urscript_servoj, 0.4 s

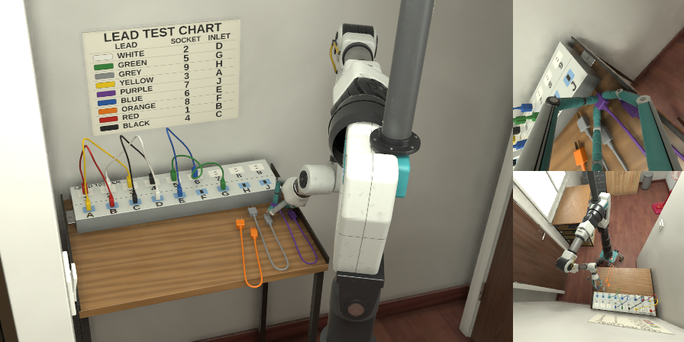R joints -61 93 -27 114 -22 -63 -15, 215 -622 841, 38 -56 -73, -41 61 -68, 15, tips 0 -7 196, 16 5 199, -16 5 198. Torso joints 519. Base. Camera 100 1110 2116, 8 -83 -56, -99 -12 3
servoj([-1.0607, 1.6190, -0.4748, 1.9947, -0.3800, -1.0982, -0.2611])
rq_move(234)
set_thumb([0.000, -0.007, 0.196])
set_index([0.016, 0.005, 0.199])
set_middle([-0.016, 0.005, 0.198])
set_torso([0.519])
set_base([0.000, 0.000, 0.0000])

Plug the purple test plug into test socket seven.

servoj([-0.8095, 1.8690, -0.7592, 2.1658, -0.3078, -1.1313, -0.1247])
rq_move(255)
set_thumb([0.000, 0.000, 0.193])
set_index([-0.010, -0.004, 0.189])
set_middle([0.008, -0.004, 0.189])
set_base([0.000, 0.000, -0.0001])
